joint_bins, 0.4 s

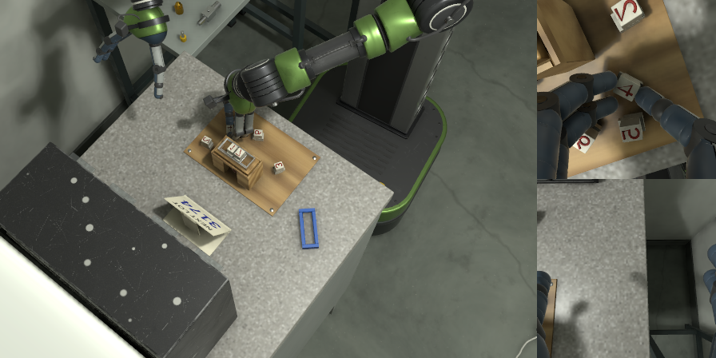R joints 34 -2 100 50 -89 47, 532 -374 170, 63 -8 -78, -5 -100 6, 126, tips 0 -75 146, 12 74 147, -12 74 147. L joints -41 21 55 38 -64 76, 470 -172 33, 26 -8 -96, -57 -81 -9, 14, tips 0 16 145, 12 -16 147, -12 -14 147. Torso joints 843. Camera 1011 249 1324, -34 -21 -92, -52 86 0

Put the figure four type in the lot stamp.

128 128 128 128 128 128 255 128 128 128 128 128 128 128 128 128 129 123 149 125 110 129 18 128 127 128 128 129 128 128 130 127 128
